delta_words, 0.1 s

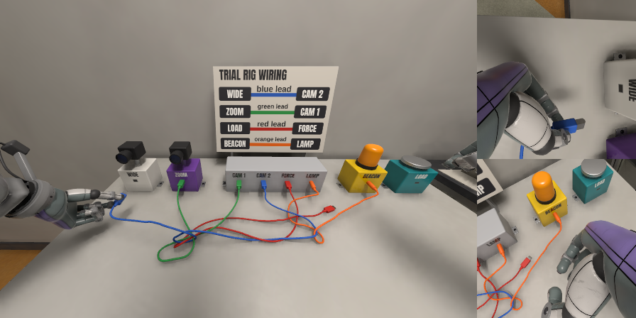R 346 150 215, -66 75 5, 62 50 61, 10, tips 17 29 106, 18 65 108, 6 43 74, -10 40 66. L -319 311 296, 63 46 62, 58 -82 1, 2, tips 17 -33 124, 16 -57 125, 7 -45 64, -10 -43 57. Base. Camera 393, 0 52 85, 100 0 0

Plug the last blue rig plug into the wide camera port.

R right 0 close 1t500500499i500500499m500500500r500500500 L left 51 down 12 away 12 tipaway 1 ccw 11 tipright 6 close 2t501488497i502512496m500500499r500500499 B500500500
